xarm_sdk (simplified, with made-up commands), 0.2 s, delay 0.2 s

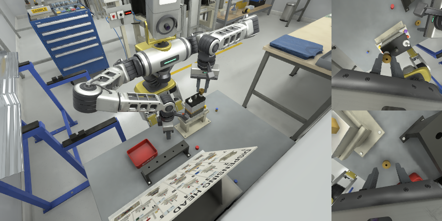R 329 -178 53, 0 0 -100, 86 -51 0, 49. L 338 16 241, 0 0 -100, -72 -69 0, 23. Base. Camera 722 -428 714, -58 36 -73, 57 82 -5
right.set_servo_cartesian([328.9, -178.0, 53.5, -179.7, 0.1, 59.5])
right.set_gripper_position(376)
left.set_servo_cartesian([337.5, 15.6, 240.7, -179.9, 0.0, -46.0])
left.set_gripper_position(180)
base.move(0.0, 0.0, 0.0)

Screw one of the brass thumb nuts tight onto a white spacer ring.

left.set_servo_cartesian([337.2, 15.8, 238.0, -179.9, 0.0, -87.9])
left.set_gripper_position(0)
